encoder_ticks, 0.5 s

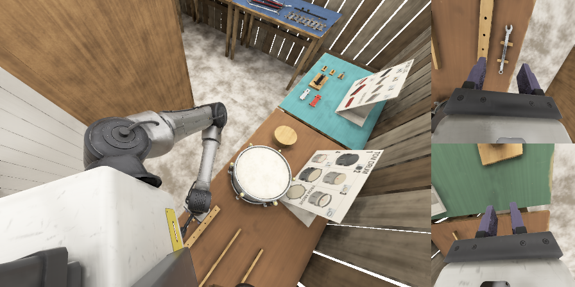R joints 26 1 -147 126 -147 95 -50, -151 -109 133, -28 -24 -93, -45 89 -9, 27. L joints 52 30 -125 136 -143 68 -32, 97 92 148, -27 -16 -95, -50 87 0, 60. Torso joints 759. Base. Head 70 64. Camera 182 58 867, 15 41 -90, 94 -35 0
2343,2060,378,3486,379,3128,1475,27,2644,2394,621,3593,426,2817,1689,60,759,0,0,2048,2840,2778

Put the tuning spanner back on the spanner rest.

done
